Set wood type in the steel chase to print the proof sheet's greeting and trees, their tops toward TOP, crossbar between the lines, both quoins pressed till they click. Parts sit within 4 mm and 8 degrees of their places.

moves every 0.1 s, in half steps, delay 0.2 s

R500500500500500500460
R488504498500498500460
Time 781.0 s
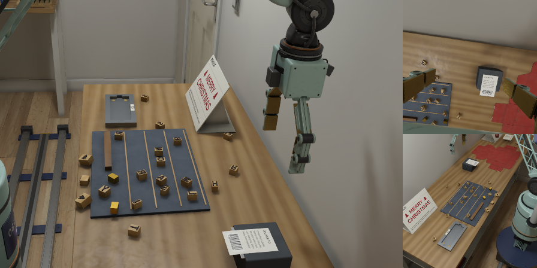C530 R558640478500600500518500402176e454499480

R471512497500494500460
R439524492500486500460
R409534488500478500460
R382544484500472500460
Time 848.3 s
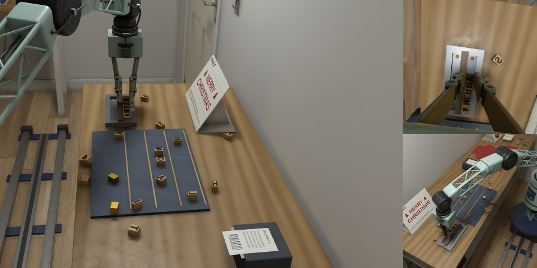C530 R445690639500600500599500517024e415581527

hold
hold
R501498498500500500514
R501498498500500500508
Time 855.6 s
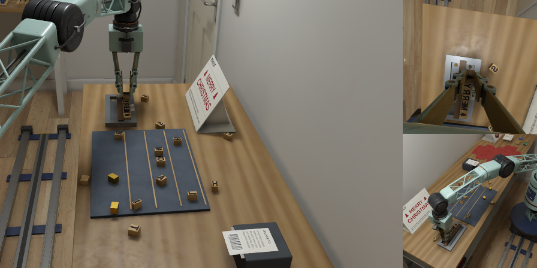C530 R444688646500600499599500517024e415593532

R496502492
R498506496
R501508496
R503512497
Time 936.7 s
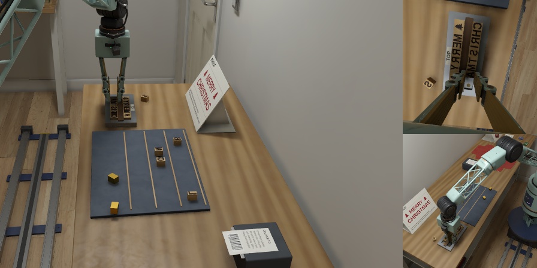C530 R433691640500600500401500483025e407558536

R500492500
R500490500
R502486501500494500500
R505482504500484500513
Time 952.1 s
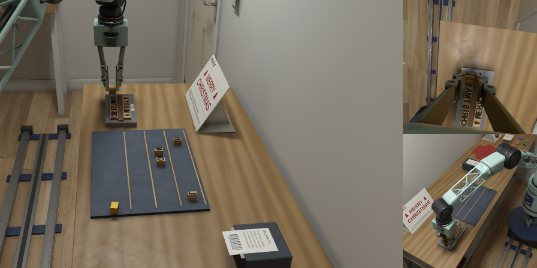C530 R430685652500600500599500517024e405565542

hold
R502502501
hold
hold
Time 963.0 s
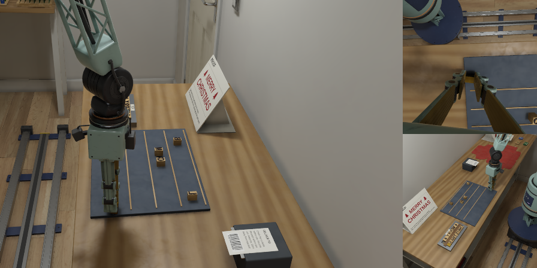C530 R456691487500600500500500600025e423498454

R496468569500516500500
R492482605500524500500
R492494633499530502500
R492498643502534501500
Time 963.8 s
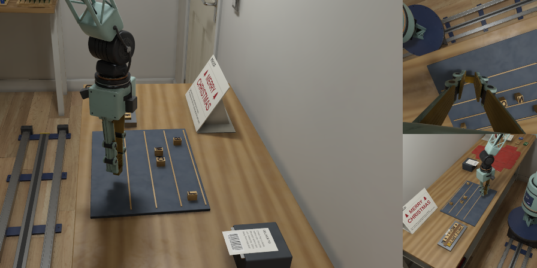C530 R453683522501600497530503595024e415502468

R491502647507536501500
R491502647507534501500
R491502647506534499500
R491502647506534499500
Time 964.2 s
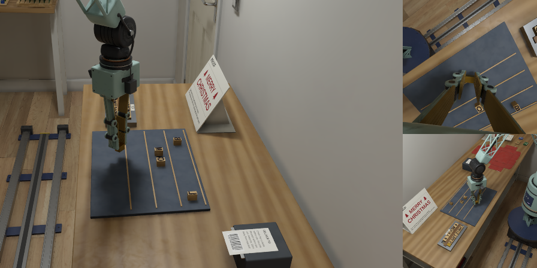C530 R450683553500600498553502585024e414510485

R491502650506534499500
R491502650506534499500
R493502649506536499500
R491504647506536499500
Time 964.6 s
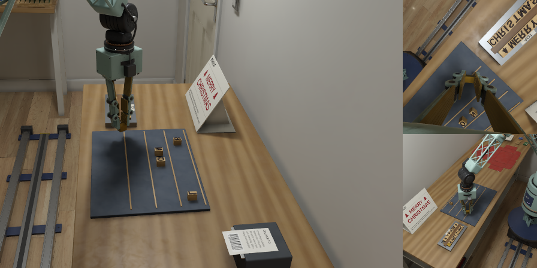C530 R448683583500600497572502569024e414522502

R491502647508534499500
R491504647508534499500
R494502644507534498500
R493506641506534499500
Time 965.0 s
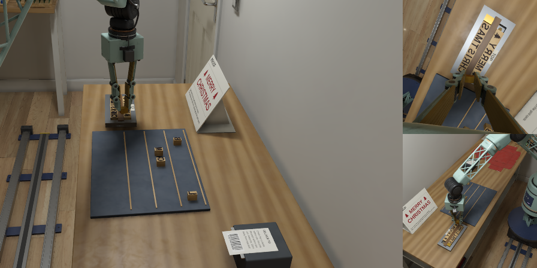C530 R446683613500600497587502548024e413538520

R492508633506530499500
R494512619507526498500
R496514584507518498500
R499514546506510499500
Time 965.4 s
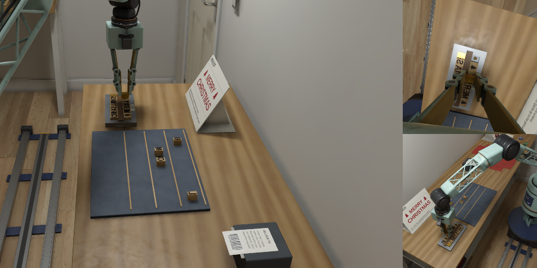C530 R444683639500600497596501528024e412561537

R503508518507504501500
hold
hold
hold
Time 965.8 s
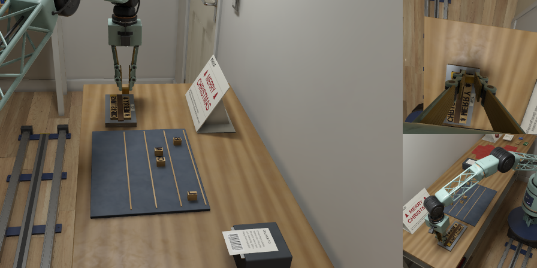C530 R442685654500600498598500517024e412573544

R500508500
R501518498
R502520494
R502512491500502500500
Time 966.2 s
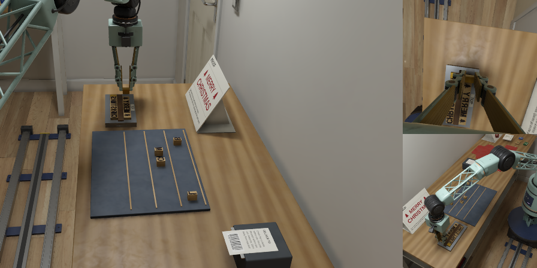C530 R443685654500600500599500517024e412572543

R499504492
R495502493500500500500
R495502496
R498506499
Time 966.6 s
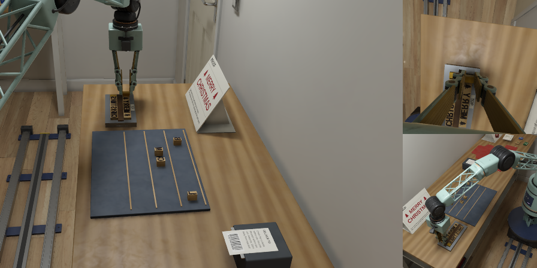C530 R443689653500600500599500516024e412571543

R500510503
R500512503
R500512503
R502508501
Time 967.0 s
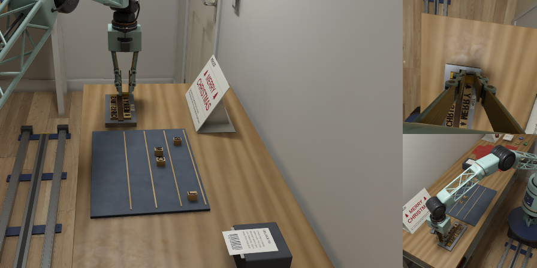C530 R442690652500600500599500517024e412571543

R502506501
hold
hold
R500500500500500500514
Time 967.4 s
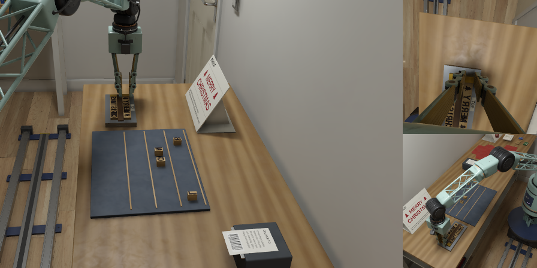C530 R443691653500600500599500517024e412573544

R500498500500500500506
R500496500
R500496500
hold
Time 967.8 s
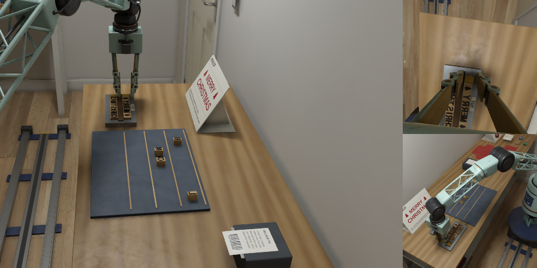C530 R443691653500600500599500517037e413573544

R500498500500500500487
hold
hold
hold
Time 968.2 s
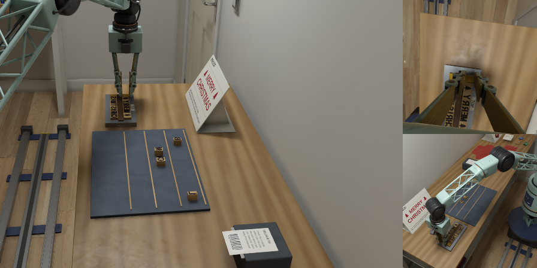C530 R443691653500600500599500517025e412573544

R500500500
R500504500500500500490
R500506500
R500508500
R500508500
R500508500500500500500
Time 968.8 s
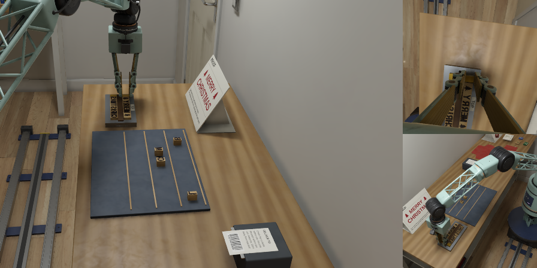C530 R443691653500600500599500517024e412573544

hold
hold
hold
R503504500
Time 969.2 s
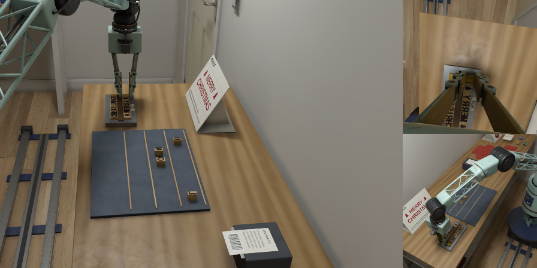C530 R443691653500600500599500517024e412573544

R500502500
R500500500
hold
R503498500
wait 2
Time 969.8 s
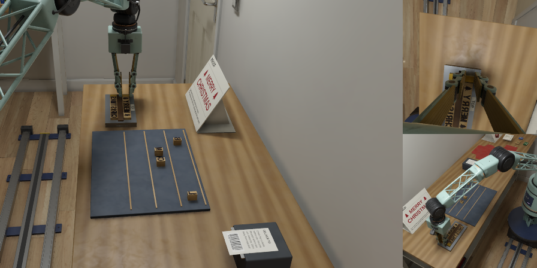C530 R443691653500600500599500517024e412573544

R500498500500500500514
R500500500500500500507
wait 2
R500498500
hold
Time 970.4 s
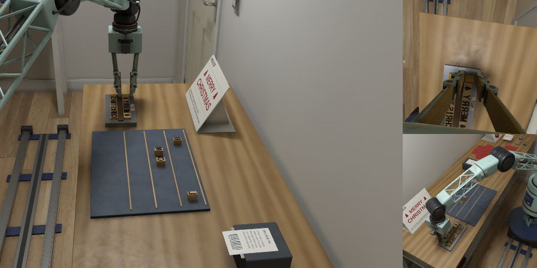C530 R443691653500600500599500517032e412573544

R500494500
R500494500
R500490500
R500488500
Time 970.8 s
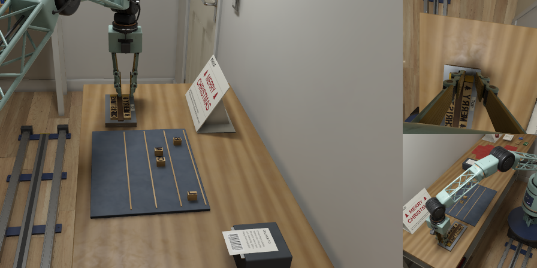C530 R443691653500600500599500517032e412573544

R500480500
R501470498500500500540
R499452494500500500540
R499436489500500500540
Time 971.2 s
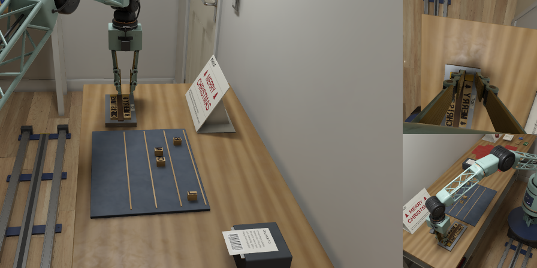C530 R443688653500600500599500517032e412571543

R497420482500500500540
R498412477500500500533
R499412476
R499422479497500500500
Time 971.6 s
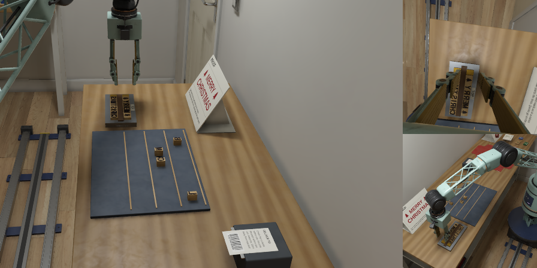C530 R442676651500600501599500517062e411564539

R499444486
R498464490
hold
hold
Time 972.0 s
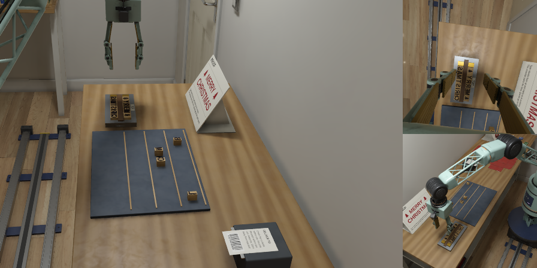C530 R442660647500600501599499517080e410555534

R500502500
hold
hold
R500500500
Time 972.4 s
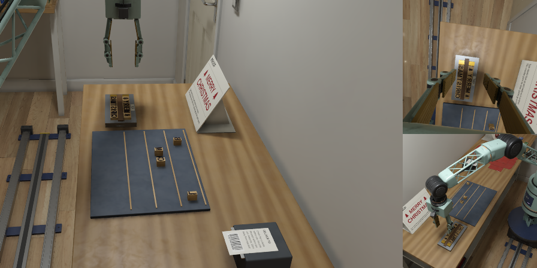C530 R442658646500600500599500517080e410554533

hold
hold
hold
hold
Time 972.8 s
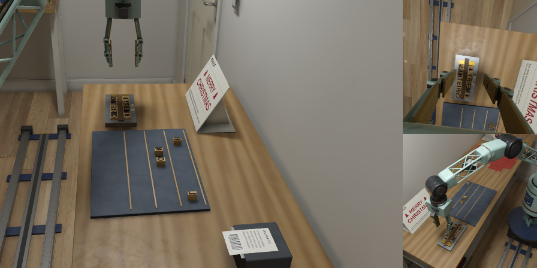C530 R442657646500600500599500517080e410555533

hold
hold
hold
hold
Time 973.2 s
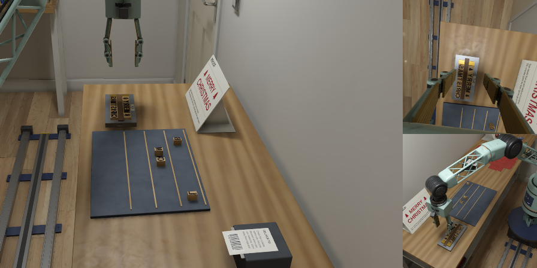C530 R442657646500600500599500517080e410555533

done
